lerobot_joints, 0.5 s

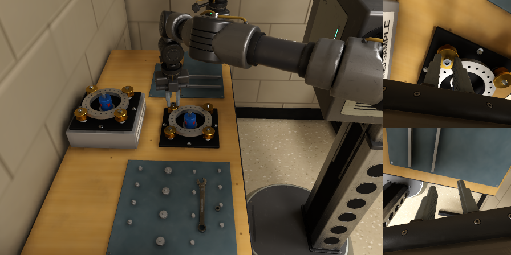R joints 116 58 -122 127 -75 5 -55, 410 -382 159, 0 0 -100, 50 -87 0, 36. L joints 89 -20 -111 49 -73 12 85, 545 -89 57, 1 0 -100, -97 -24 -1, 21. Torso joints 741. Base. Camera 399 752 727, 7 -73 -68, -100 -10 0
{"right_j1.pos": 115.8, "right_j2.pos": 58.4, "right_j3.pos": -121.5, "right_j4.pos": 126.5, "right_j5.pos": -74.7, "right_j6.pos": 5.4, "right_j7.pos": -54.7, "right_grip.pos": 32, "left_j1.pos": 88.6, "left_j2.pos": -20.3, "left_j3.pos": -111.5, "left_j4.pos": 49.0, "left_j5.pos": -72.9, "left_j6.pos": 12.3, "left_j7.pos": 85.4, "left_grip.pos": 19, "t1.pos": 741.2, "forward.pos": 0.0, "left.pos": 0.0, "turn_left.pos": 0.0}

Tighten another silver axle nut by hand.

{"right_j1.pos": 115.8, "right_j2.pos": 58.7, "right_j3.pos": -120.8, "right_j4.pos": 126.5, "right_j5.pos": -75.3, "right_j6.pos": 5.7, "right_j7.pos": -54.8, "right_grip.pos": 32, "left_j1.pos": 87.9, "left_j2.pos": -20.9, "left_j3.pos": -109.4, "left_j4.pos": 46.7, "left_j5.pos": -75.0, "left_j6.pos": 10.8, "left_j7.pos": 143.8, "left_grip.pos": 19, "t1.pos": 738.7, "forward.pos": 0.0, "left.pos": 0.0, "turn_left.pos": 0.0}
